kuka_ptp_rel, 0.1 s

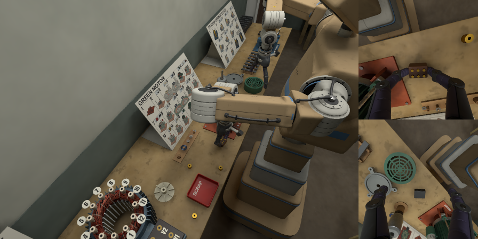R joints 97 29 -97 139 -83 1 66, 255 -204 134, 0 -1 -100, -69 72 -1, 126, tips 0 -75 146, 0 74 147. L joints 95 23 -122 119 -61 -11 81, 296 195 37, 0 0 -100, 20 98 0, 35, tips 0 26 146, 0 -25 146. Torso joints 544. Base. Camera 145 753 862, 37 -54 -76, -88 -48 -9

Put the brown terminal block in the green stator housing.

L: PTP_REL {A1 1.68, A2 0.12, A3 1.07, A4 2.34, A5 -1.28, A6 1.26, A7 3.02}
L: GRIP(19.8)
